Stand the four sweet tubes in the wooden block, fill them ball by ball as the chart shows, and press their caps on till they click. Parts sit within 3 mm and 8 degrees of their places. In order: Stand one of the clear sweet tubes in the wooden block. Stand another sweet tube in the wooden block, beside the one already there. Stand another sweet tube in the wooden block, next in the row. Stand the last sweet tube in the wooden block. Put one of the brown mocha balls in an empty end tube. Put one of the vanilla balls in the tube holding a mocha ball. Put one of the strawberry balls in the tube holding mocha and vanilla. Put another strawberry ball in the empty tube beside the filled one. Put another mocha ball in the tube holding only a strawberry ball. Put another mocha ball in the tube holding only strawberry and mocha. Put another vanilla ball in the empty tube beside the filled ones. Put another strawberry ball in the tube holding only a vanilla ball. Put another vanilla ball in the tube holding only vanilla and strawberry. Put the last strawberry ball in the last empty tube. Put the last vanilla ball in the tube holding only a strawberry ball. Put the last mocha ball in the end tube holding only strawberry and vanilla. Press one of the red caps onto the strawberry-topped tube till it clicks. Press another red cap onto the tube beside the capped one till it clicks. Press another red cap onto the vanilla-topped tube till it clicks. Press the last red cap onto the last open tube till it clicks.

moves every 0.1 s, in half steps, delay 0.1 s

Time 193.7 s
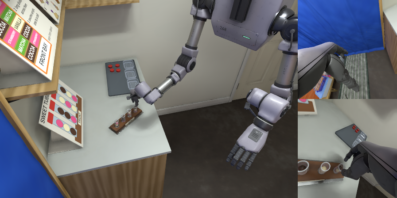C544 R474736485500600500463500593014t515526624i522567625m505544574r489540566l473538559e550676506 L584682361500600500572500569096t515512623i526395624m505394625r484394622l460398603e649678425

R469448566502486501500
R463446578500484500500
R459442588500482500500
R457442591500480500500
R458444590501478498500
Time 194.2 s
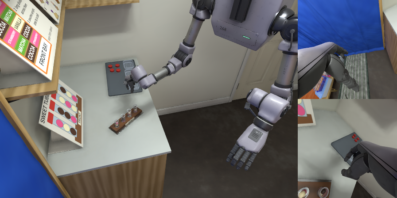C544 R465722504500600500451500587014t515526624i522567625m505544574r489540566l473538559e547679523 L584682361500600500572500569096t515512623i526395624m505394625r484394622l460398603e649678425

R457444591503478499500
R458444590502478501500
R458444590500478500500
R458444590500480500500
R459444588500482500500
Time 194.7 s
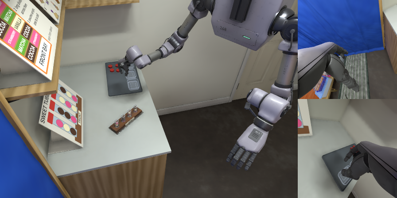C544 R454708528500600500435500576014t515526624i522567625m505544574r489540566l473538559e538672554 L584682361500600500572500569096t515512623i526395624m505394625r484394622l460398603e649678425

R462450580500484500500
R468456567500488500500
R478468548500492500500
R485478533
R491488518
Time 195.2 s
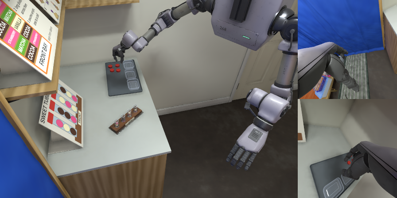C544 R446697545500600501426499568014t515526624i522567625m505544574r489540566l473538559e525645585 L584682361500600500572500569096t515512623i526395624m505394625r484394622l460398603e649678425

hold
hold
hold
hold
R500502500 L500502500
R500512500e498504503 L500512500e500512500
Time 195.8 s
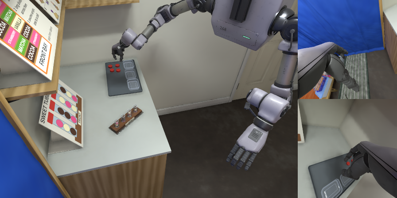C544 R445695547500600501426499568014t515526624i522567625m505544574r489540566l473538559e522638589 L584682361500600500572500569096t515512623i526395624m505394625r484394622l460398603e649678425

R500524500e497516505 L500526500e500526500
R500538500e496532502 L500538500e500540500
R500546500e501548498 L500546500e502544501
R500556500e508564491 L500556500e503546507
R500556500e508564491 L500556500e503546507
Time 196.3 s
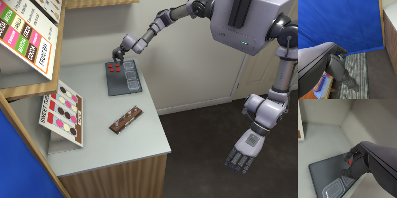C544 R445704547500600501426499568014t515526624i522567625m505544574r489540566l473538559e522645589 L584691361500600500572500569096t515512623i526395624m505394625r484394622l460398603e649685425

R500550500e502550497 L500546500e501544503
R500544500e499542502 L500542500e500544500
R500542500500500500500e499540502 L500542500e500542500
R500544500e500542500 L500542500e500542500
R500542500e500542500 L500542500e500542500
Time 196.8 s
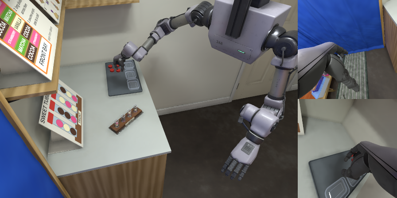C544 R445717547500600500426500568014t515526624i522567625m505544574r489540566l473538559e523660588 L584704361500600500572500569096t515512623i526395624m505394625r484394622l460398603e649697426

R500542500e499542502 L500542500e500544500
R500542500e499542502 L500542500e500544500
R500542500e499542502 L500542500e500544500
R500544500e500544500 L500544500e500542500
R500544500e500544500 L500544500e500542500
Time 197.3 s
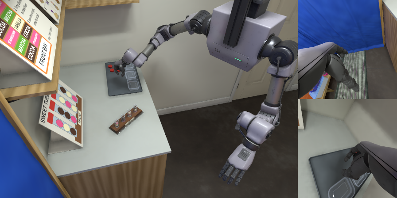C544 R445728547500600500426499568014t515526624i522567625m505544574r489540566l473538559e523671588 L584715361500600500572500569096t515512623i526395624m505394625r484394622l460398603e649708426

R500538500e495534504 L500538500e498542496
R500524500e489516509 L500524500e496538492
R498510499e491504506 L498510499e497520493
hold
hold
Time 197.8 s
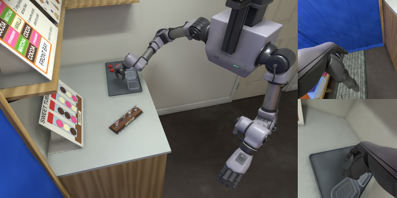C544 R445735547500600500426499568014t515526624i522567625m505544574r489540566l473538559e522678589 L584721361500600500572500569096t515512623i526395624m505394625r484394622l460398603e649718425

hold
hold
R500502500
Rt500497501i500504502m500500503
Rt500487502i501514503m500502518
Rt500474501i503528501m500522540
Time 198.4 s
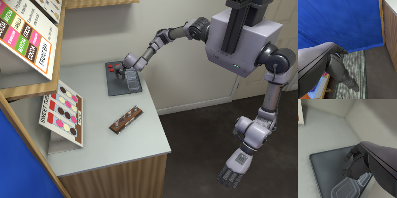C544 R445735547500600500426500568015t514526624i522568626m505544574r489540566l473538559e522678589 L584722360500600500572500569096t515512623i526395624m505394625r484394622l460398603e649718425

Rt501470499i503531498m500544545
Rt501474497i502521497m500554532
Ri501512497
Rt500493498m500524501
hold
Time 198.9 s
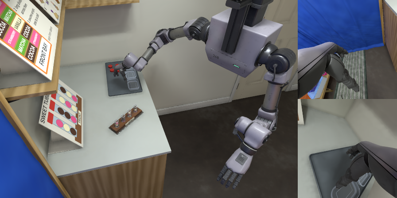C544 R445735547500600500426500568094t515490624i526603625m505596626r489540566l473538559e522678589 L584722360500600500572500569096t515512623i526395624m505394625r484394622l460398603e649718425

Rt499500500i500498501m500501499
R496502509t500504501i499494501m500493500
R488502521t500507501i499490501m500489500
R472504539t500510501i499490500m500489500
R455508554t500510501i499490500m500489500
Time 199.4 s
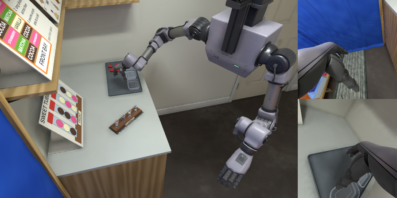C544 R444736549500600500426499568091t515492624i525599626m505598625r489540566l473538559e521675590 L584722360500600500572500569096t515512623i526395624m505394625r484394622l460398603e649718425

R439512567t500511500i499490500m500489500
R427512571t500511500i499490500m500489500
R424512575t500510500i499489500m500489500
R426514580t500510500i499490500m500495500
R441514590t500510500i500496500m500495500
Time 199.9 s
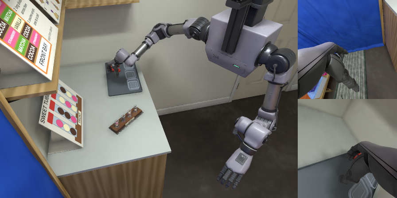C544 R428739566500600500426500568058t515508625i524582626m505581625r489540566l473538559e516669590 L584722360500600500572500569096t515512623i526395624m505394625r484394622l460398603e649718425

R454516599t500503500i500497500
R471514606t500503500
R483514609500500500500i500497500
R491516604t500500499i500499500
R492518603t500502500
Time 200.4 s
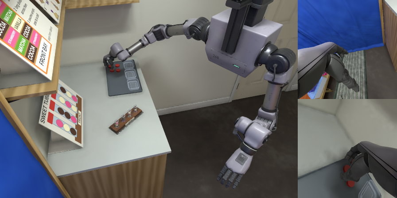C544 R418742591501600500426501568045t515516625i523576626m505576625r489540566l473538559e515669589 L584722361500600500572500569096t515512623i526395624m505394625r484394622l460398603e649718425

R489518586
R486520565
R488522540 L500500500
R495520518
R497512505
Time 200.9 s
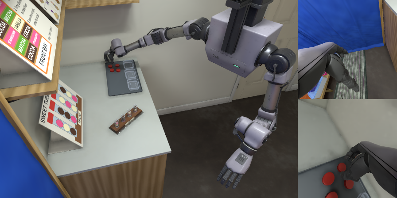C544 R415747612501600499426501568042t515518625i523575626m505576625r489540566l473538559e512675582 L584722360500600500572500569096t515512623i526395624m505394625r484394622l460398603e649718425

R499508502
hold
hold
hold
R500508500
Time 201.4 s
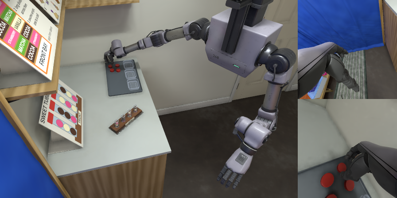C544 R415749613501600500426500568042t515518625i523575626m505576625r489540566l473538559e511677580 L584722361500600500572500569096t515512623i526395624m505394625r484394622l460398603e649718425

R500516500
R498524499
R498528499
R501526498
R500518500
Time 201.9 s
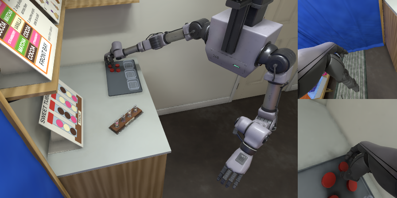C544 R415753613501600500426501568042t515518625i523575626m505576625r489540566l473538559e509680574 L584722361500600500572500569096t515512623i526395624m505394625r484394622l460398603e649718425

R499510502
R498504499
hold
Ri500501500
Rt500502500i500498500m500498500
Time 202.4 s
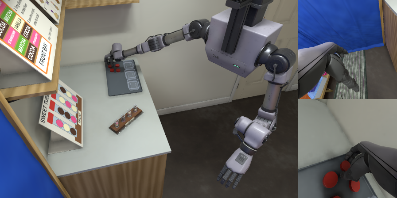C544 R415755613500600500426500568042t515518625i523575626m505576625r489540566l473538559e507681570 L584722361500600500572500569096t515512623i526395624m505394625r484394622l460398603e649718425

Rt500505500i499494500m500495500
Rm500495500
Rt500505500i499494500m500495500
Rt500505500i499493500m500495500
R502494501t500505500m500495500
R503486499500500500500t499500500i499492499m500499500
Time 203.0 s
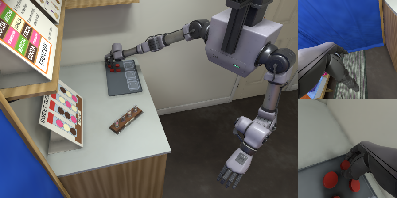C544 R415755613500600500426500568031t515524625i523570626m505570625r489540566l473538559e507681570 L584722361500600500572500569096t515512623i526395624m505394625r484394622l460398603e649718425

R502474501t500506499i500496499m500498499
R499468502t501517495i499492497m500494497r500500498l500500498
R498474499t503527492i499489497m500489496r500500497
R500482500t503528491i499487496m500488496l500500497
R500492500i499486496r500500497
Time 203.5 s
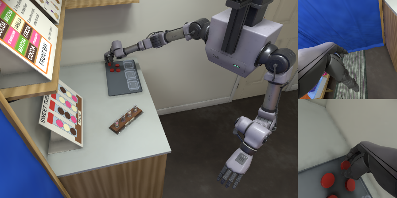C544 R415750613500600500426500568027t514526624i522567626m505568625r489540564l473538558e511678578 L584722361500600500572500569096t515512623i526395624m505394625r484394622l460398603e649718425

Rm500487495r500500497l500500498
Rt504525492l500500498
Rr500500497l500500498
R501498498
R504490491r500501497l500501498
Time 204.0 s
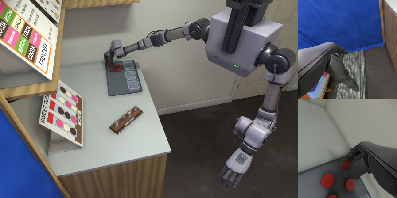C544 R415749613500600500426500568026t515526624i522567626m505568625r489540560l473538554e511677579 L584722361500600500572500569096t515512623i526395624m505394625r484394622l460398603e649718425

R504482479
R510480456
R514478428r500501499l500501499
R522484409
R526486395
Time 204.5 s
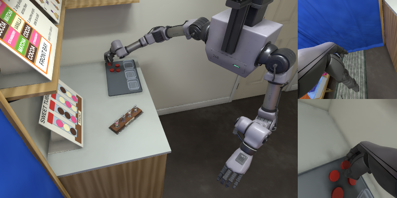C544 R417744604500600501426500568026t515526624i522567626m505568625r488541557l473539552e515671587 L584722361500600500572500569096t515512623i526395624m505394625r484394622l460398603e649718425

R527488391r500501499l500501499
R525488389
R523490388
R523490388
R524488387
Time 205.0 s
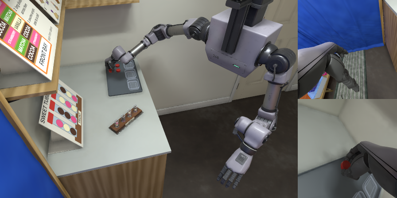C544 R423741575500600501426499568026t515526624i522567626m505567625r488543556l472540551e516671589 L584722361500600500572500569096t515512623i526395624m505394625r484394622l460398603e649718425

R524488391497498501500
R525490389495496504500
R525492389494496506500
R526490388491496506500
R525490389491494506500
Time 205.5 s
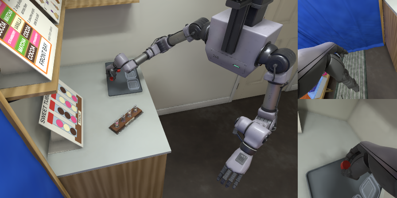C544 R429738546497600498425499566026t515526624i522567626m505567625r488543556l472540551e520690576 L584722361500600500572500569096t515512623i526395624m505394625r484394622l460398603e649718425

R524490394491492506500
R527490393490494508500
R527490391490494508500
R525492392490492508500
R525492392490492508500
